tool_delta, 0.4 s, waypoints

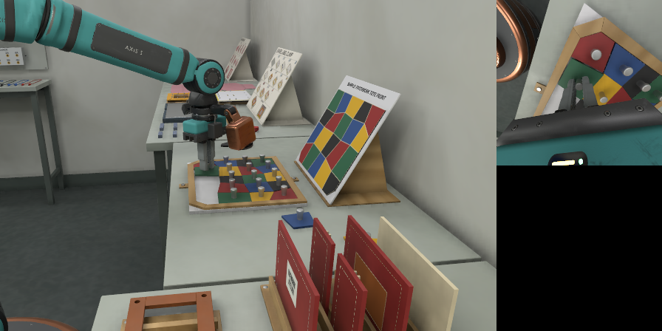R -110 351 1074, 0 100 0, 63 -1 78, 13. Camera 383, 0 31 95, 100 1 0

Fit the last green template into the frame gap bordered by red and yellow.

R501502504500500500519
